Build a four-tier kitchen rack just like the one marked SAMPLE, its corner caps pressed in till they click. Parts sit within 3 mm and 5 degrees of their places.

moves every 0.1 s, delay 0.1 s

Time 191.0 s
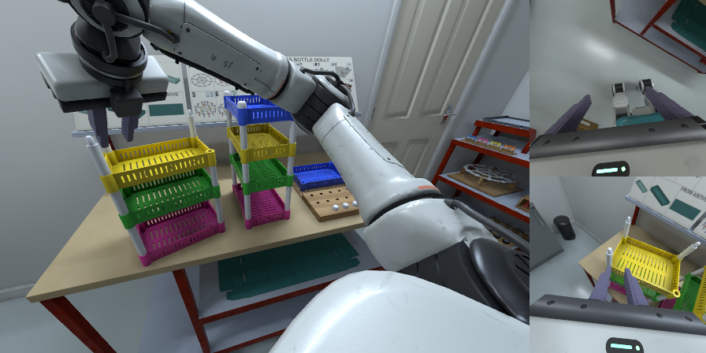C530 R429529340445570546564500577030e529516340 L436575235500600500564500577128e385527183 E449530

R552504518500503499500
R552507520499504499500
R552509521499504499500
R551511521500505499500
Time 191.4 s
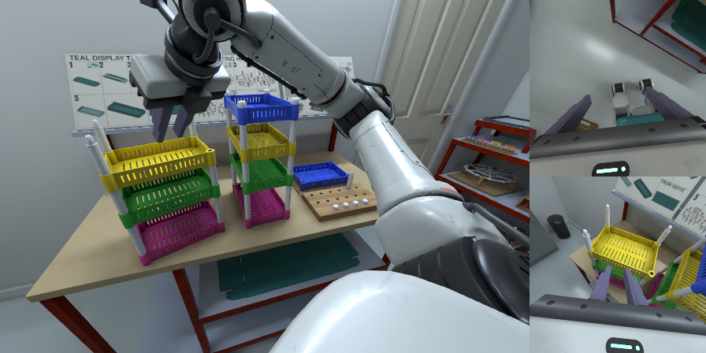C530 R455531348447570548567500574030e551522342 L436575235500600500564500577128e385526183 E449530

R550510519500506499500
R550511519499506499500
R551513519499506499500
R552515520500506499500
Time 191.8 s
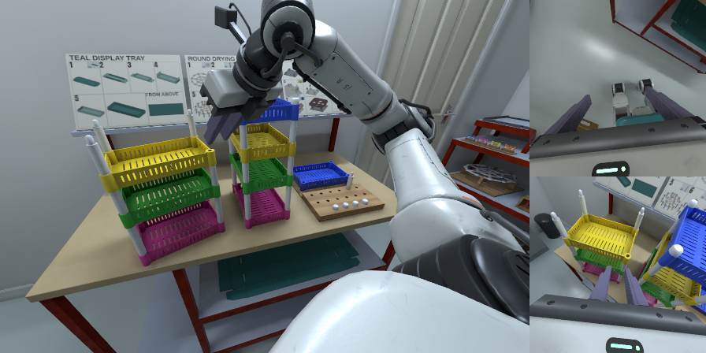C530 R474535356451570552573500569030e571531337 L436575235500600500564500577128e385526183 E449530

R552515521500507499500
R550516521499507499500
R548517521499506499500
R548518522500506500500
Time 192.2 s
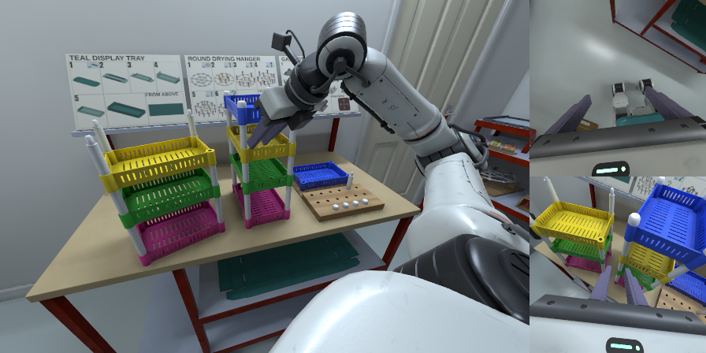C530 R497542365456571556579500561030e590539325 L436575235500600500564500577128e385526183 E449530

R548519522500506500500e531521467
R547520523500506499500
R546521525500506499500
R545522525500506500500
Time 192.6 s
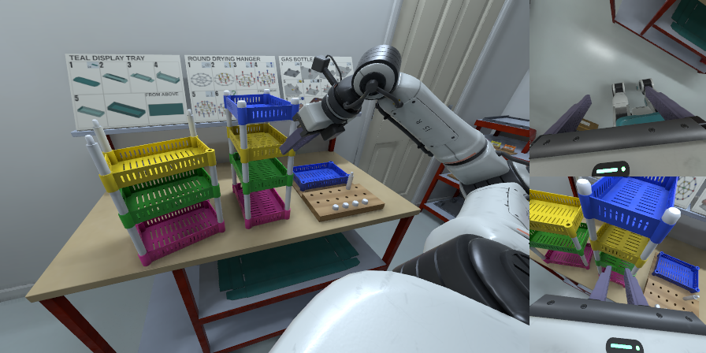C530 R518551374461571559584500555030e602547310 L436575235500600500564500577128e385526183 E449530

R544523525500506500500e515514472
R542523527500506500500e510512478
R541524528500505500500e507509482
R541525527500505499500e507507483
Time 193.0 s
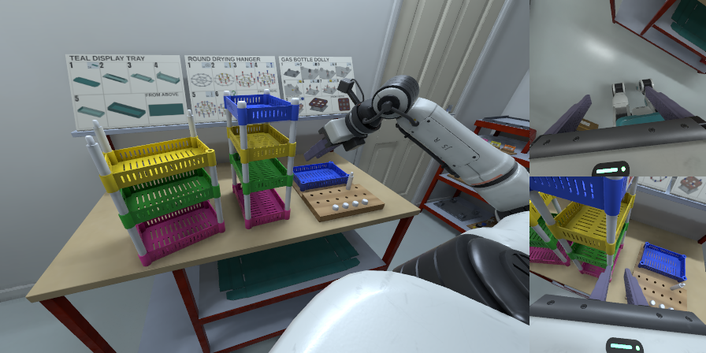C530 R537561386466571562588501547030e608553300 L436575235500600500564500577128e385527184 E449530

R541525527500505500500e505506486
R541526528500505500500e503505490
R540527528500505500500e502504493
R539529528501505499500e501505495
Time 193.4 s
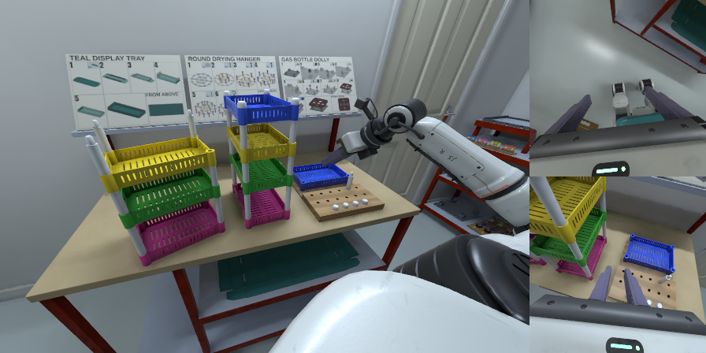C530 R555573398471571564591501541030e609555295 L436575235500600500564500577128e385527183 E449530

R538530529501505499500e499504500
R538530529500505500500e498503503
R537530529500505500500e496503508
R536530529501504500500
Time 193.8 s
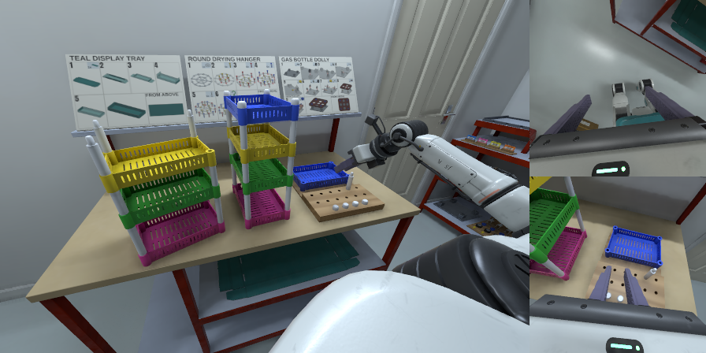C530 R572586410475571566594501535030e608557297 L436575235500600500564500577128e385527183 E449530

R534530529501504500500
R534529528501505500500
R532527526501504500500e490504518
R526522520500503499500
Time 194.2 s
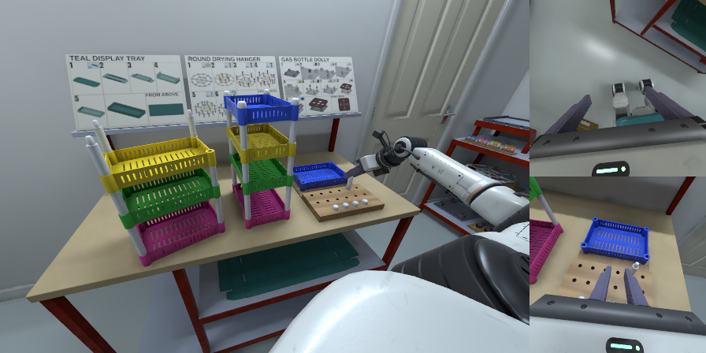C530 R588600422479571567596500529030e605558303 L436575235500600500564500577128e385527183 E449530

R518515514500503499500
R509507507
hold
hold
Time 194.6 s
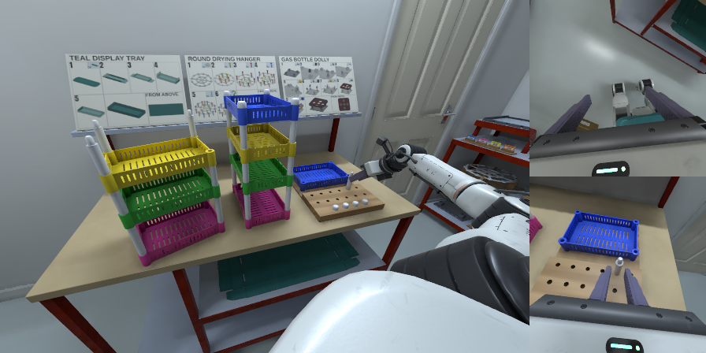C530 R595606427482571568596500526030e603558307 L436575235500600500564500577128e385527184 E449530

hold
R497512511
R494523520500500501500
R493523522
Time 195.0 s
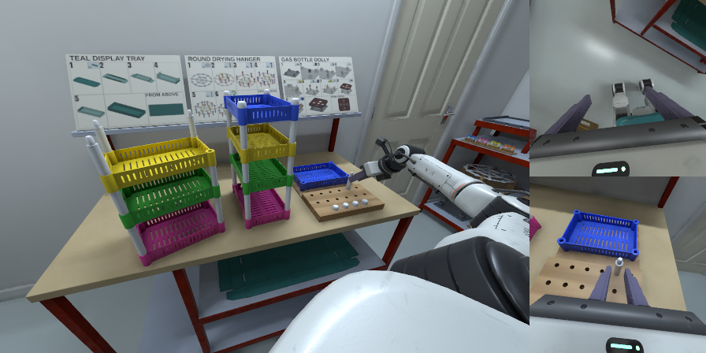C530 R594609431482571568597500526030e600557311 L436575235500600500564500577128e385527184 E449530

R495517518
R498508510
hold
R500500500
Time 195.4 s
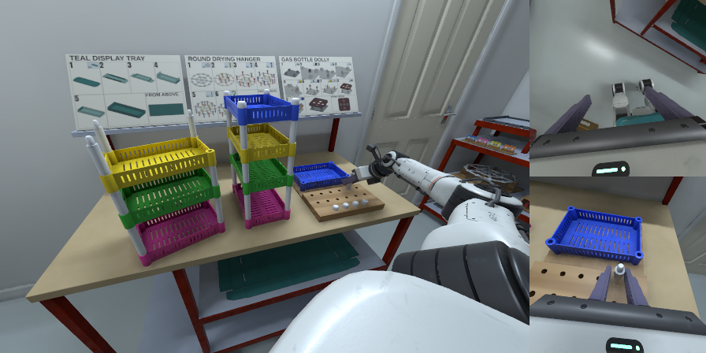C530 R592615437481571568597501526030e596557317 L436575235500600500564500577128e385526183 E449530

R500500500500500499470
hold
hold
hold
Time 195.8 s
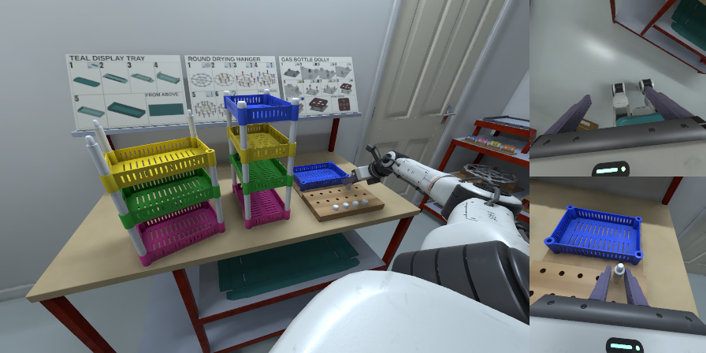C530 R592615437482571568597500526030e596556317 L436575235500600500564500577128e385526184 E449530

hold
hold
R500499500
R500493501
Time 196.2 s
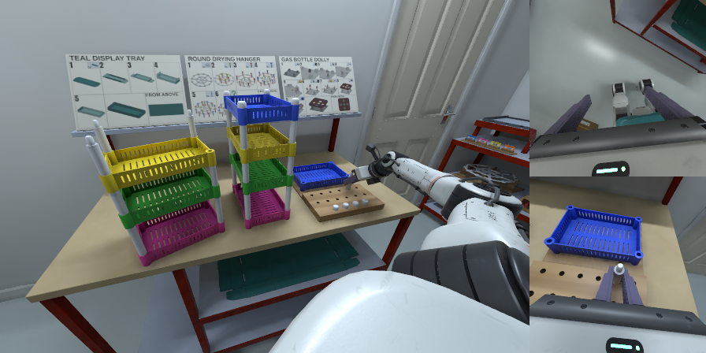C530 R592615437482571568597500526018e596556317 L436575235500600500564500577128e385527184 E449530

R500485501
R500479501e501499499
R500476501e502497498
R500477500e502497498
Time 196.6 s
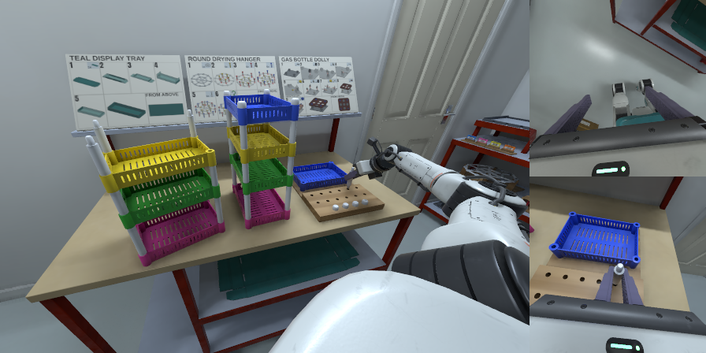C530 R592607437482571568597500526018e596555316 L436575235500600500564500577128e385526184 E449530

R500480500e501497499
R500489500e501497499
hold
hold
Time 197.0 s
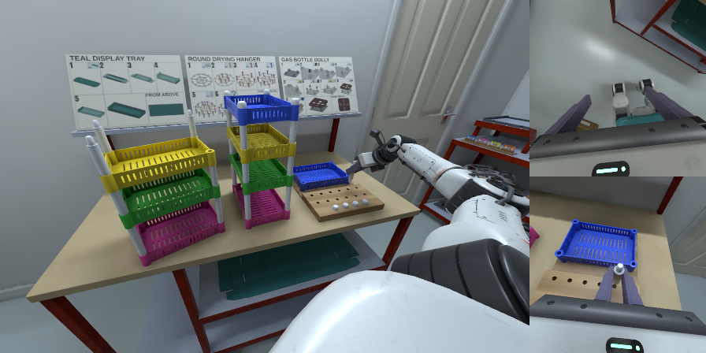C530 R592602437482571568597500526018e597554316 L436575235500600500564500577128e385527184 E449530

R493492493500499501500
R485484485500498501500
R478478478500497500500
R472473473500497500500e513506479
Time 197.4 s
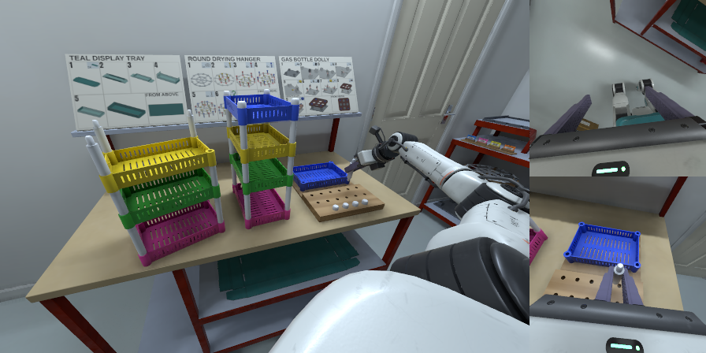C530 R586595431480571568596500528018e601555311 L436575235500600500564500577128e385527184 E449530

R469470470500497500500
R467469469499496500500
R467469468499496500500
R467469469499496501500e505502490
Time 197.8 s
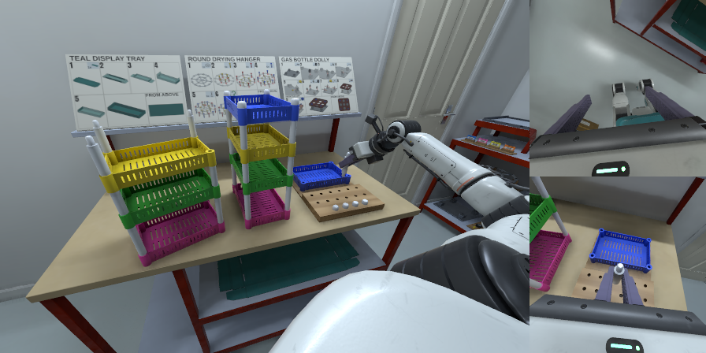C530 R572582418477571567594499533018e606555303 L436576235500600500564500577128e385527184 E449530

R467470469499496501500e502503495
R466471469499496500500e501500498
R466470468499495500500e501498499
R467469468499495501500e500497502
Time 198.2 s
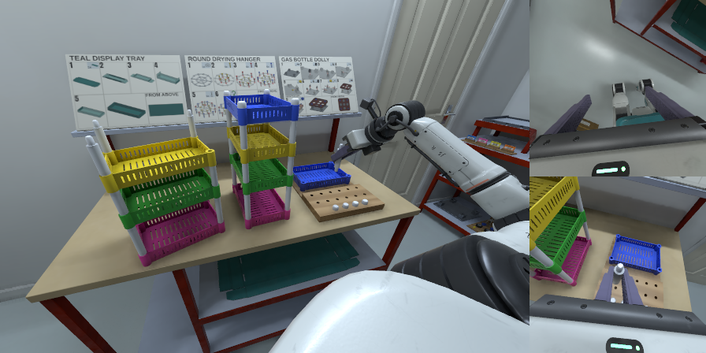C530 R558568404474571565593499538018e606556301 L436575235500600500564500577128e385527184 E449530

R466471468499496501500e498495506
R464473468499496500500e496494510
R462474469499495500500e495494512
R461475469499495501500e492492516
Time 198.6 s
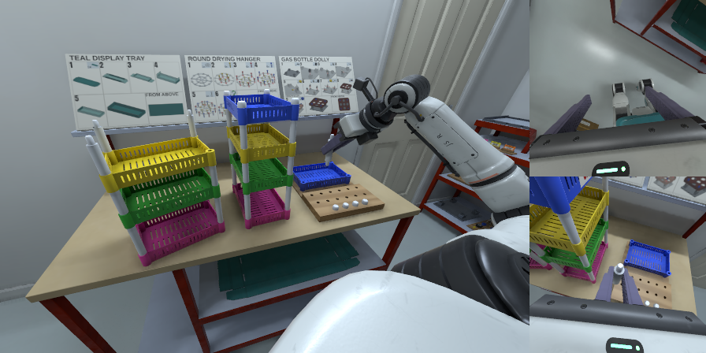C530 R543556390470571564590500543018e605553304 L436575235500600500564500577128e385526184 E449530

R460476470499496501500e489491521
R459477471500496500500
R457477473500496500500
R457477474499496500500
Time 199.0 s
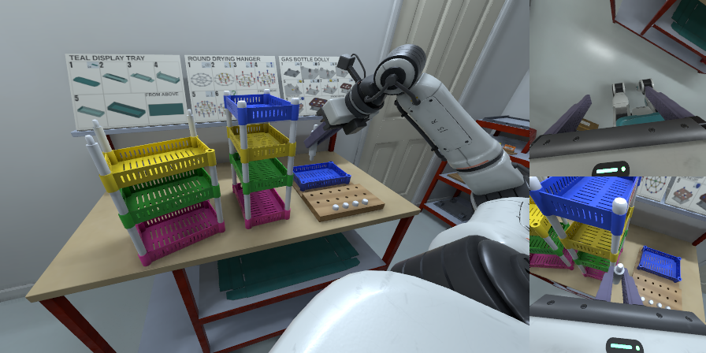C530 R523544376466571562587500549018e600548314 L436575235500600500564500577128e385526184 E449530

R455479476499496500500
R454480477500496500500
R453480479500496500500
R452481482500497500500
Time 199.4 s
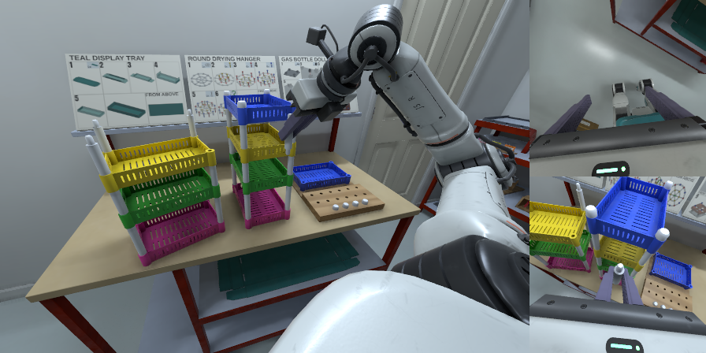C530 R505536368463571560585500553018e586538328 L436575235500600500564500577128e385526184 E449530

R451483486500497501500
R450484489e460475520
R450485494
R449485501501499500500
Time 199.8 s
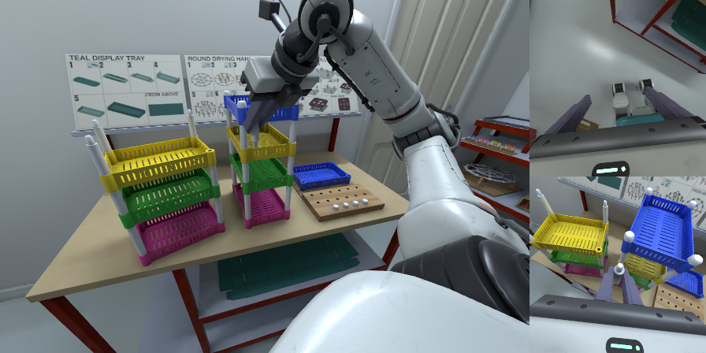C530 R483529363461571559584500555018e567526338 L436575235500600500564500577128e385526184 E449530

R450491512500500500500
R454495523500501501500
R460501531501502501500
R465508533502503501500
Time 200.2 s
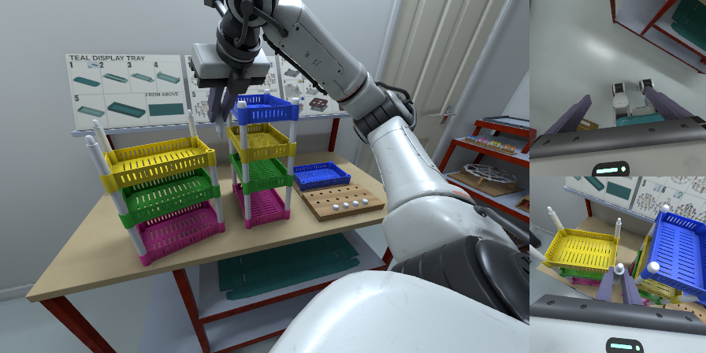C530 R463527371463572559585500553018e549521342 L436575235500600500564500577128e385526184 E449530

R476517527501503501500
R487524518501502501500
R495523510e505506501
R500518504e506506501
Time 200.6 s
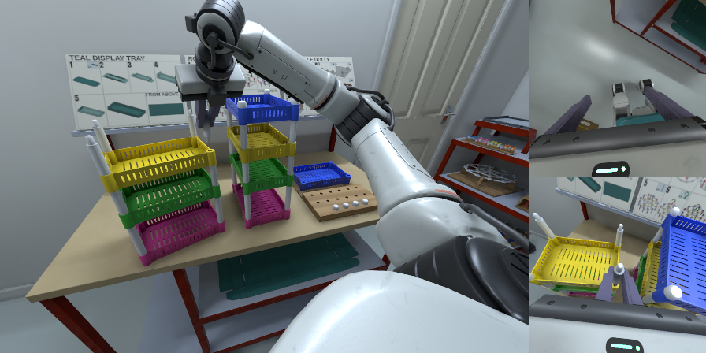C530 R456536380464571561586500551018e546523343 L436575235500600500564500577128e385526183 E449530

R501509500e503505501
R501504500e501501500
hold
hold
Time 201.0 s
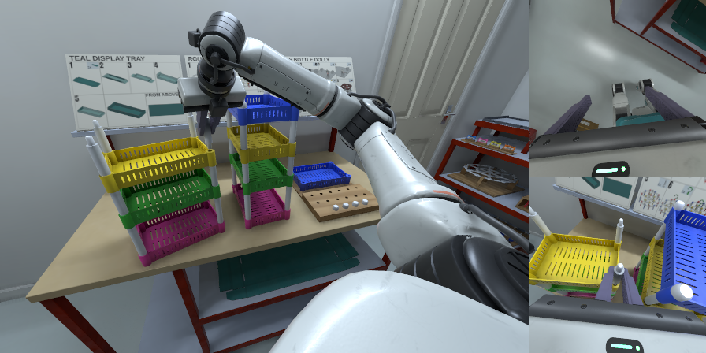C530 R456538380464571561586500551018e547525343 L436575235500600500564500577128e385527184 E449530

R500502499
R500503499
R500505499
R500506500
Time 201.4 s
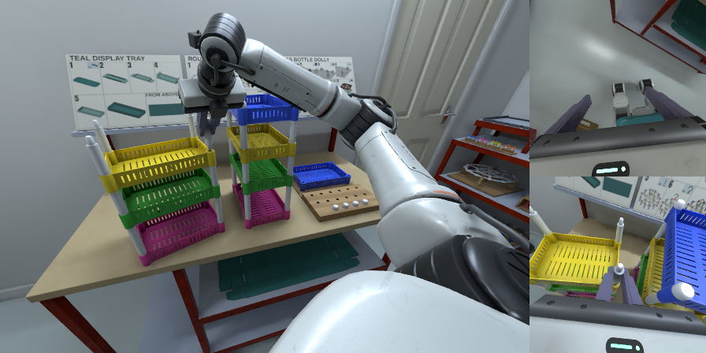C530 R456540380464571561586500551018e547525343 L436575235500600500564500577128e385527184 E449530

R500508500
R500508499
R500507500
R500506500
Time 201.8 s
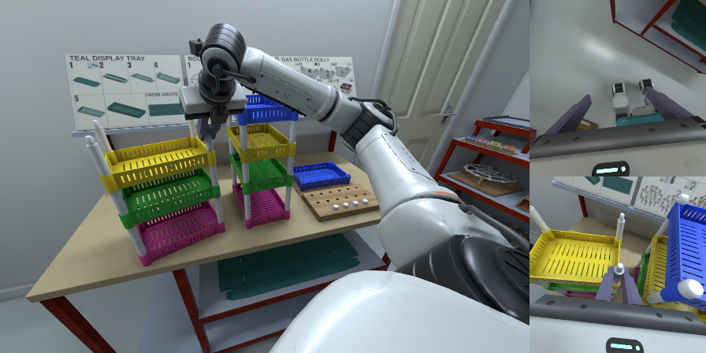C530 R456543380464571561586500551018e548527343 L436575235500600500564500577128e385527184 E449530

R500504500
R500502500500501500515
R500501500500501500512
hold
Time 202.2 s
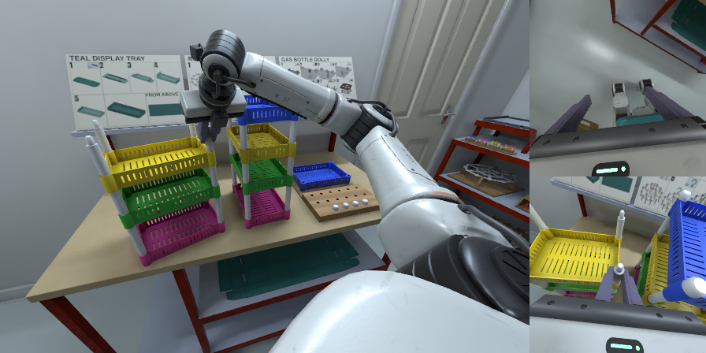C530 R456544380465571561587500550018e548527343 L436575235500600500564500577128e385527184 E449530

hold
hold
hold
hold
hold
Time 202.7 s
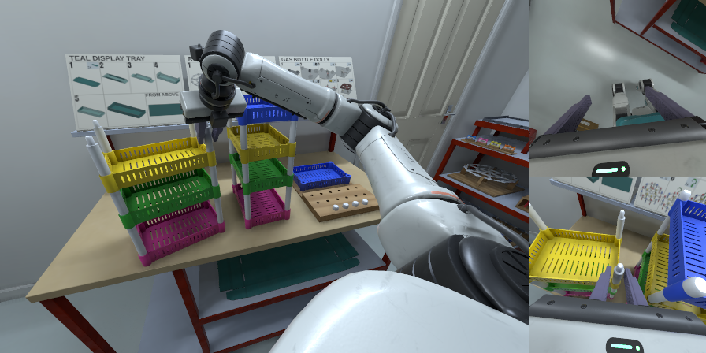C530 R456544380464571561587500550030e548527343 L436575235500600500564500577128e385527184 E449530

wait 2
R504492493
R507484486
R510480481500499500500
R513481478500498500504
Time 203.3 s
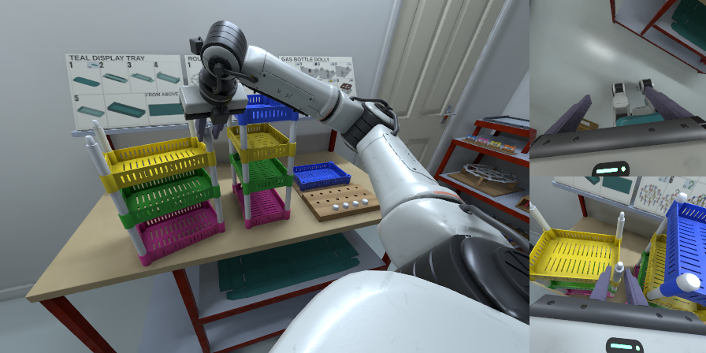C530 R458538374464571561586500551030e549525343 L436575235500600500564500577128e385527184 E449530

R517487477500496500500
R520498477500493500500
R524513479501488500500
R527527481501484500500
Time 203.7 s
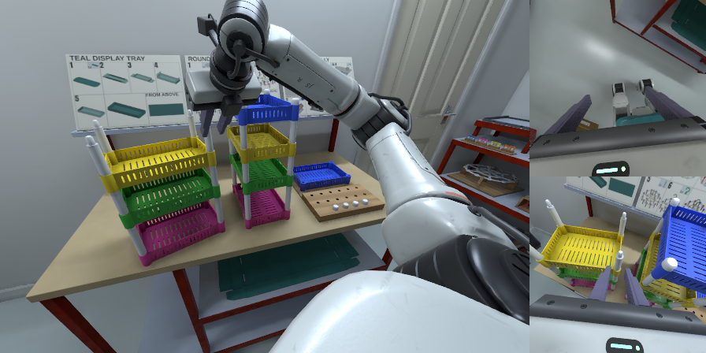C530 R466536365459570558582500558034e560528341 L436575235500600500564500577128e385527184 E449530

R528536485500483501500
R527541488500483501500
R525543490501483501500
R524543492501483501500
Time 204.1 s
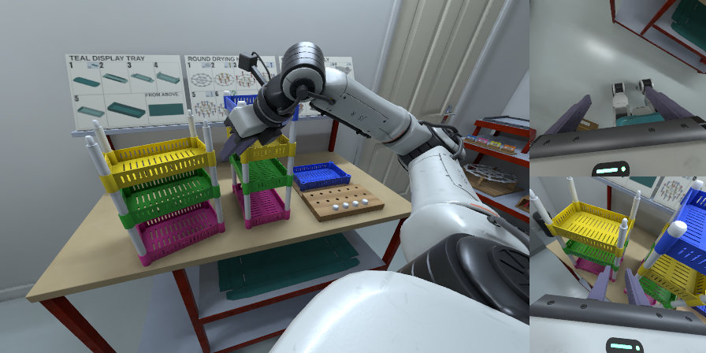C530 R479554359443568546562500578034e586539328 L436575235500600500564500577128e385527183 E449530

R522543493500483501500e545517457 Le500499500
R520541495500485501500
R515532497500488501500
R511522498500492501500
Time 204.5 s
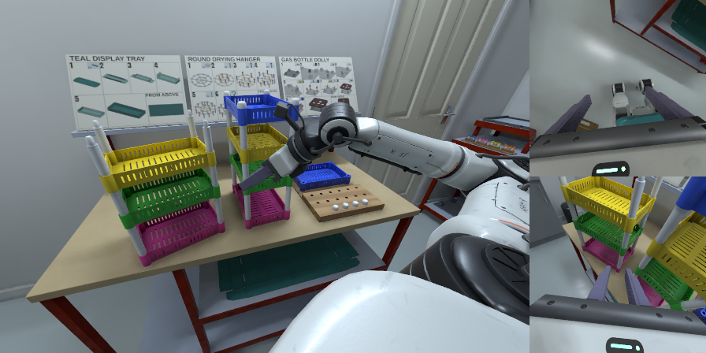C530 R487570356434567534545500589034e602544311 L436576235500600500564500577128e385526183 E449530

R506511499500496500500
hold
hold
hold
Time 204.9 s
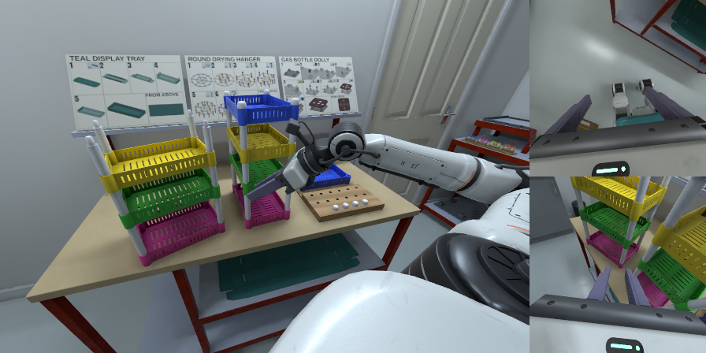C530 R489574356431566530540500592034e604545309 L436576235500600500564500577128e385526183 E449530

B500500499
B499500494
B498500487
B497500479
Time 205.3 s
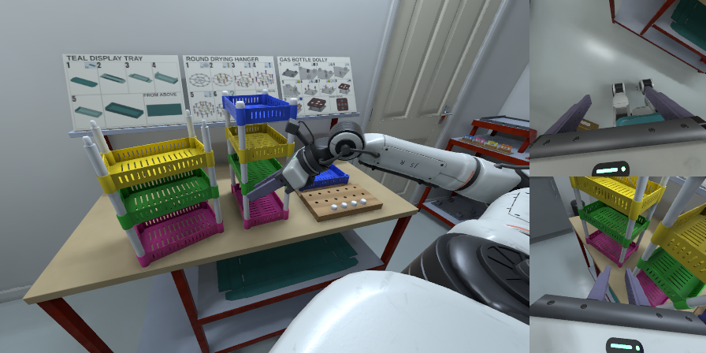C530 R489574356432566530540500592034e603545310 L436576235500600500564500577128e385526183 E449530

R501500501 B496500473
B496500466
R501500500 B495500460
B494500454
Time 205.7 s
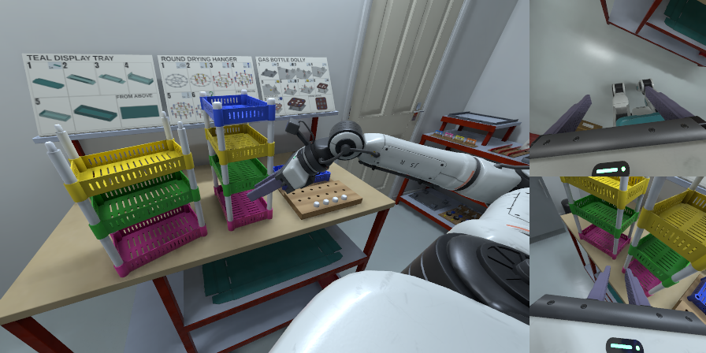C530 R489574356432566530540500592034e602545310 L436576235500600500564500577128e385526181 E449530

B492501449
R501500500 B492501443
L500500500 B491500438
L500500501 B491500433
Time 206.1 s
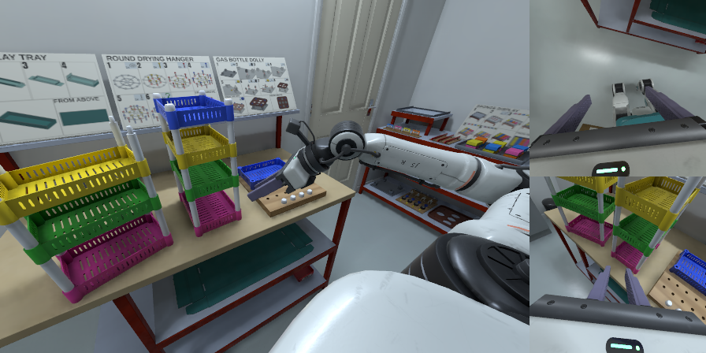C530 R489574356432566530540500592034e601545311 L436576236500600500564500577128e386526181 E449530

B490501430
B490501426
R500500499 B490501423
B489501421
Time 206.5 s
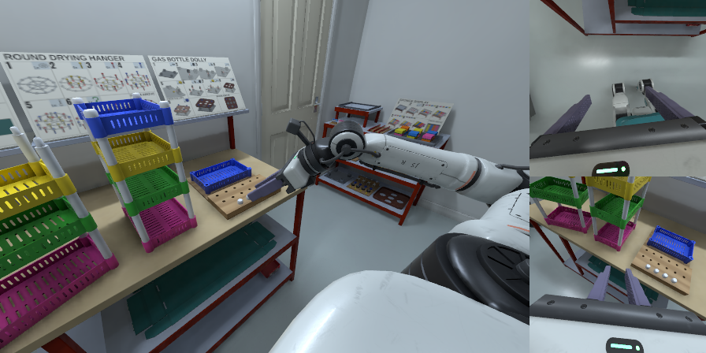C530 R489574356431566530540500592034e604545308 L436576236500600500564500577128e385526184 E449530

B489501419
B489501418
B489501417
R500500500 B488501417
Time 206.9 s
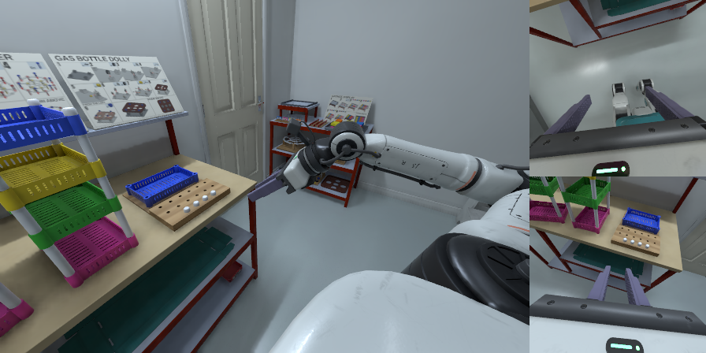C530 R489574356431566530540500592034e600545312 L436576236500600500564500577128e386526180 E449530

B488500417
B489500418
B489501420
B489501423
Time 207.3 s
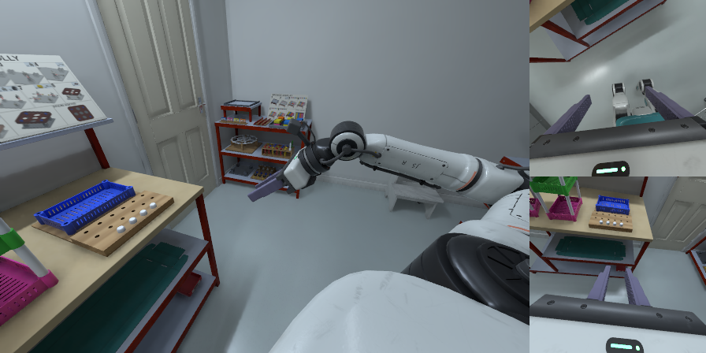C530 R489574356431566530540500592034e604545308 L436576236500600500564500577128e385526183 E449530

B490501426
B491501429
B491501432
L500500500 B491500436
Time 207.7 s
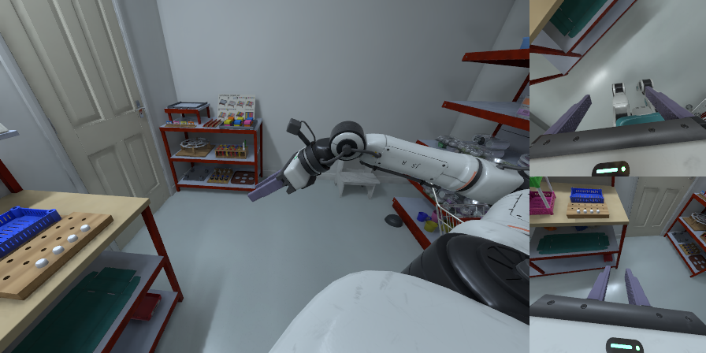C530 R489574356431566530540500592034e604545308 L436576236500600500564500577128e385526184 E449530

B492500441
B493500447
R499500500 B493501453
B494500459
